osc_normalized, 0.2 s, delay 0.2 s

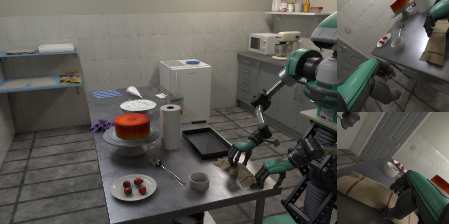R 532 1 883, 43 7 -90, 89 15 43, 46, tips 13 0 124, 20 61 128, 2 60 128, -13 59 121, -27 56 109. L 548 251 939, 11 -8 -99, -81 57 -14, 36, tips 15 -21 124, 21 -72 125, 4 -73 125, -12 -72 122, -28 -75 109. Base. Camera 1228 1047 1594, -31 -89 -34, -94 33 -1

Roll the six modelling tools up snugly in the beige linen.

[-0.018, 0.002, 0.006, -0.016, 0.017, 0.000, 0.07, 0.000, 0.000, 0.000, 0.000, 0.000, 0.000, 0.000, 0.000, 0.000, 0.000, 0.000, 0.000, 0.000, 0.000, 0.000, 0.000, 0.000, 0.000, 0.000, 0.000, 0.000, 0.24, 0.000, 0.000, 0.000, 0.000, 0.000, 0.000, 0.000, 0.000, 0.000, 0.000, 0.000, 0.000, 0.000, 0.000, 0.000, 0.000, 0.000, 0.000]
